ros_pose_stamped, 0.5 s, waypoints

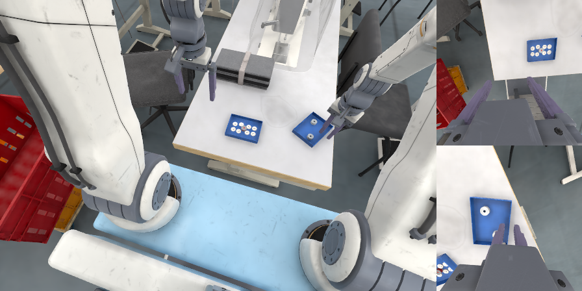R 688 -227 36, 0 0 -100, -52 -85 0, 20. L 590 195 202, 0 0 -100, 0 -100 0, 80. Camera 222 19 642, 45 14 -88, 29 -96 0
right_pose: {position: {x: 0.6878, y: -0.2273, z: 0.0360}, orientation: {x: -0.963, y: 0.270, z: 0.000, w: 0.000}}
right_gripper: {position: 0.0204}
left_pose: {position: {x: 0.5896, y: 0.1950, z: 0.2017}, orientation: {x: 1.000, y: 0.000, z: 0.000, w: 0.000}}
left_gripper: {position: 0.0800}

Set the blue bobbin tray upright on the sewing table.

right_pose: {position: {x: 0.6879, y: -0.2273, z: 0.0199}, orientation: {x: -0.963, y: 0.270, z: -0.001, w: 0.000}}
left_pose: {position: {x: 0.5895, y: 0.1950, z: 0.2019}, orientation: {x: 1.000, y: 0.000, z: 0.000, w: 0.000}}
